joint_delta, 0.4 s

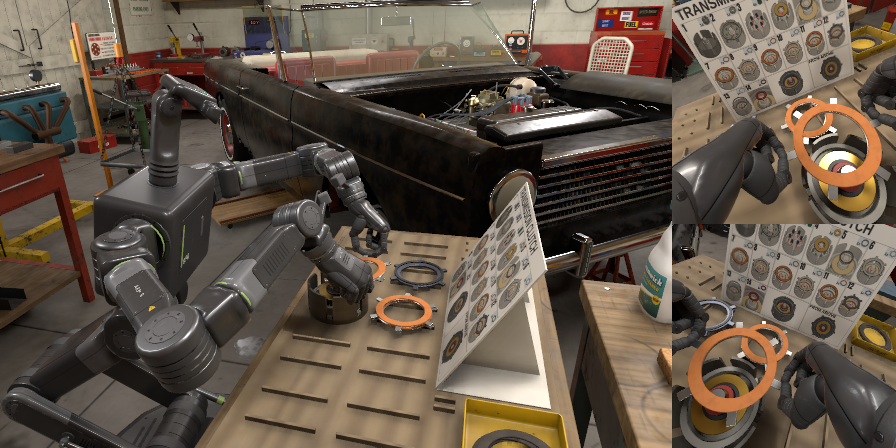R joints 99 52 -69 118 -107 83 -98, 508 -142 104, -10 36 -93, 97 -15 -16, 0, tips 14 41 106, 19 52 107, 7 44 68, -10 41 61, -21 40 55. L joints 107 33 -80 104 78 -73 73, 532 15 105, -19 -31 -93, -98 15 15, 0, tips 17 -42 106, 19 -50 107, 7 -43 69, -10 -41 61, -21 -41 55. Torso joints 149. Base. Camera 589 -1014 642, -11 91 -40, 99 11 -3

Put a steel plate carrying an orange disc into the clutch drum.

R502510506559504518547500t503501499i500500500m500500501r500499501l500500501 L499525506568495487540500t501499499i500502499m500500500r500500500l500500500 B500500500
